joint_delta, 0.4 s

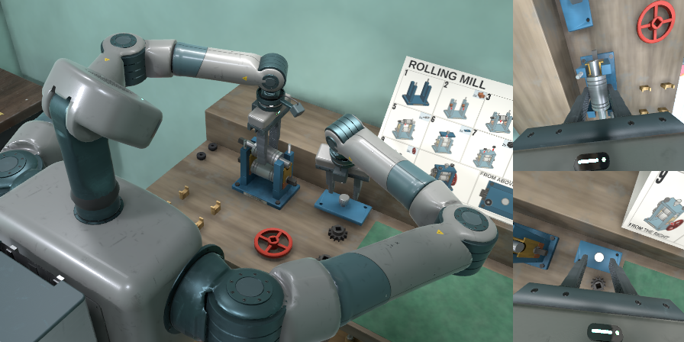R joints 81 32 -84 100 -116 81 58, 708 -118 88, 36 7 -93, 19 -98 0, 53. L joints 95 22 -97 86 -90 86 -27, 688 102 125, 7 6 -100, -100 1 -7, 42. Torso joints 705. Base. Camera -285 -490 1008, 65 42 -64, 55 -84 1

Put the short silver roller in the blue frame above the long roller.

R500500500501500500501500 L477537520518505457483490 B500500500
